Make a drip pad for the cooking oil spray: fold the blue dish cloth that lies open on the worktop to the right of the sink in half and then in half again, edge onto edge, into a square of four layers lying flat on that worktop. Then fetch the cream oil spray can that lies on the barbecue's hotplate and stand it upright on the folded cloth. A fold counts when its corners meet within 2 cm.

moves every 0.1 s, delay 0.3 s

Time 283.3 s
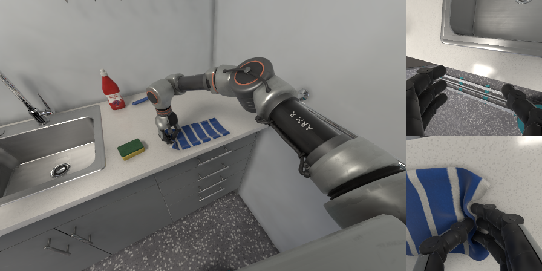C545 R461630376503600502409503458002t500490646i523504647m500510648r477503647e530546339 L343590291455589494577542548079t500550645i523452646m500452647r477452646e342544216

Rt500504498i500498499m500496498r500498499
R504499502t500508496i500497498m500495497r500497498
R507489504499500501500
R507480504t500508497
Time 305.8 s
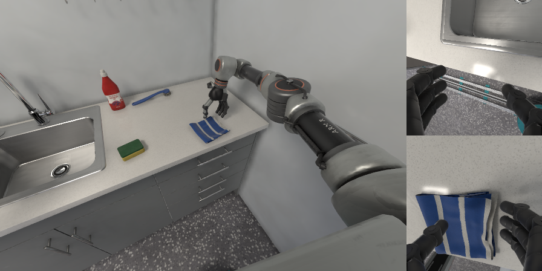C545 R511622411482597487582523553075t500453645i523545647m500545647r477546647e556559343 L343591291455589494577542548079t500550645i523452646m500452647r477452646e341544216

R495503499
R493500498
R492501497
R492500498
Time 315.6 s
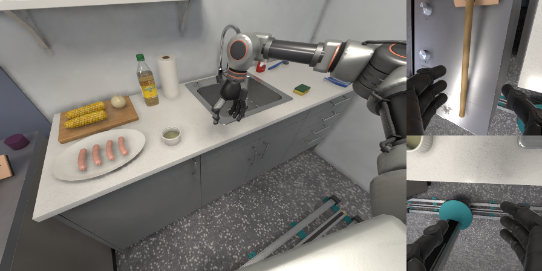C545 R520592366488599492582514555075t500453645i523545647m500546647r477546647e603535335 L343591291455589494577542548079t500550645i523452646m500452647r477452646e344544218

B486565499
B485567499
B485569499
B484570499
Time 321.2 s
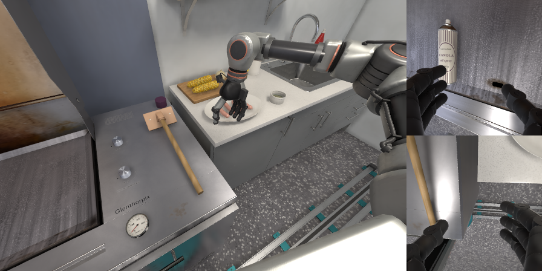C545 R520592366489599492582514555075t500453645i523545647m500546647r477546647e601535333 L273595241455589498578541547079t500550645i523452646m500452647r477452646e349558177

L461519480
L470515485
L479510490
L490505496
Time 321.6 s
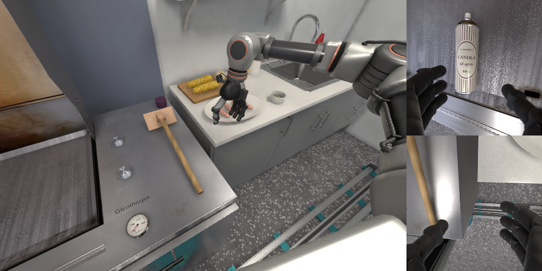C545 R520592366489599492582514555075t500453645i523545647m500546647r477546647e601535333 L257601230454589498579541546079t500550645i523452646m500452647r477452646e348557180

hold
L500499501
hold
L499502501
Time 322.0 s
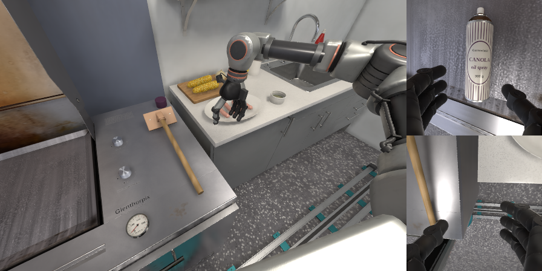C545 R520592366489599492582514555075t500453645i523545647m500546647r477546647e601535333 L247606225454589498578542546079t500550645i523452646m500452647r477452646e346555185

L496510504500498499500
L492519506499497499500
L489526507497497499500
L487529506497496499500
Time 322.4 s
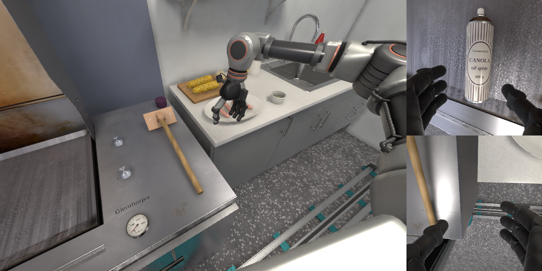C545 R520592366489599492582514555075t500453645i523545647m500546647r477546647e601535333 L247606225453588498578542546079t500550645i523452646m500452647r477452646e346555185

L487527504
L488524500500499500500
L489522498
L489521498
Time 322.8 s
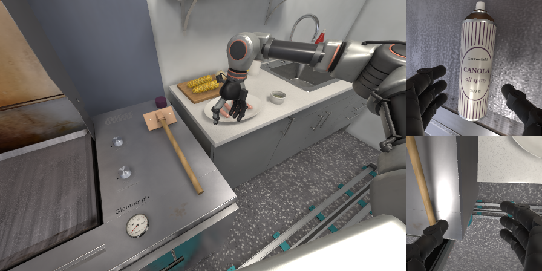C545 R520592366489599492582514555075t500453645i523545647m500546647r477546647e601535333 L242618228456589492576542549079t500550645i523452646m500452647r477452646e343553197

L490519498
L492516499
L496509500
hold
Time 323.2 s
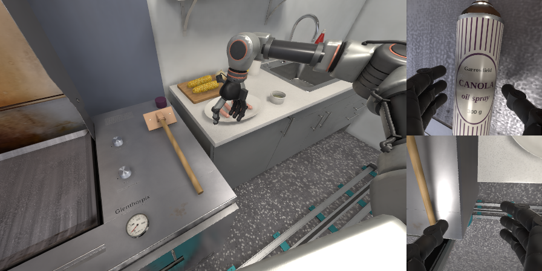C545 R520592366489599492582514555075t500453645i523545647m500546647r477546647e601535333 L237628227456589492576542549079t500550645i523452646m500452647r477452646e341559210

Lt500501500
hold
Lt500498500i500503500m500503500r500503500
Lt500492500i500509500m500508500r500509500
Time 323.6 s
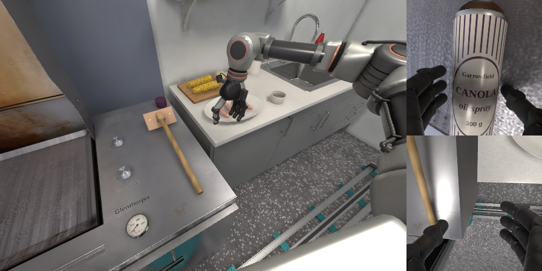C545 R520592366489599492582514555075t500453645i523545647m500546647r477546647e600535333 L235631227456589493576542550078t500548645i523452646m500452647r477452646e342567217

Lt500489500i500512500m500512500r500513500
Lt500490500i500512500m500512500r500512500
L499500500t500491500i500505500m500505500r500505500
Lt500496500i500501500m500501500r500501500
Lt500486498i500505499m500505499r500505499
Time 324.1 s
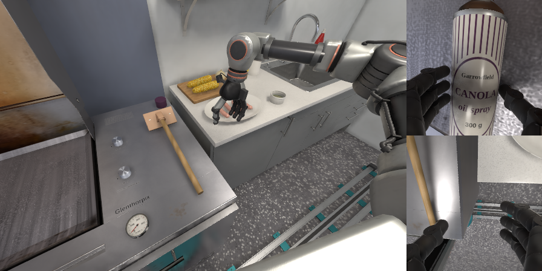C545 R520592366489599492582514555075t500453645i523545647m500546647r477546647e601535333 L235631227456589493576542550066t500543645i523459646m500459647r477460646e342567217

Lt500477495i500511498m500511498r500511498
Lt500475494i500513498m500512498r500513498
Lt500474494i500514498m500514498r500514498
L500499500t500475494
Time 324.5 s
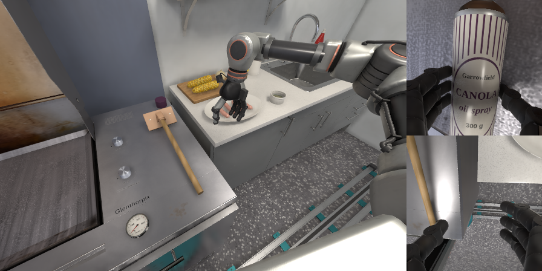C545 R520592366489599492582514555075t500453645i523545647m500546647r477546647e601535333 L235631227455589492576542549062t500542645i523462647m500462647r477462647e343568217

hold
hold
hold
hold
